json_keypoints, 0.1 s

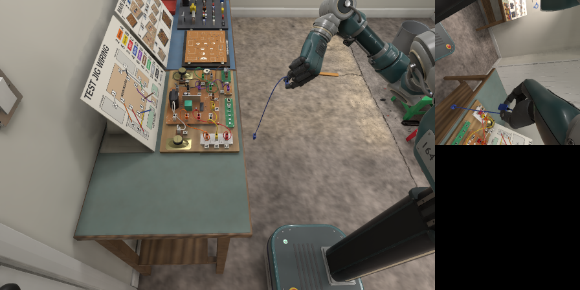R 255 -365 1034, 62 0 -79, 0 100 0, 3, tips 16 34 124, 16 60 126, 7 45 63, -11 43 56, -22 42 51. Base. Camera 484 217 1550, -3 -57 -82, -100 2 1
{"arm": {"points": [180.5, -364.5, 1128.6, 254.6, -376.4, 1034.2, 254.7, -353.3, 1034.2], "thumb": [15.5, 34.4, 124.2], "index": [16.1, 59.9, 125.6], "middle": [6.5, 45.1, 62.9], "ring": [-10.6, 42.9, 55.7], "little": [-22.0, 41.9, 51.0]}, "base": [0.0, 0.0, 0.000]}

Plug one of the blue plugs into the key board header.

{"arm": {"points": [175.7, -382.5, 1101.5, 252.3, -393.3, 1009.3, 252.4, -373.3, 1009.2], "thumb": [17.0, 48.3, 119.4], "index": [18.2, 45.8, 120.6], "middle": [6.5, 45.1, 62.8], "ring": [-10.8, 43.2, 55.3], "little": [-21.2, 41.1, 51.7]}, "base": [0.0, -0.2, 0.000]}
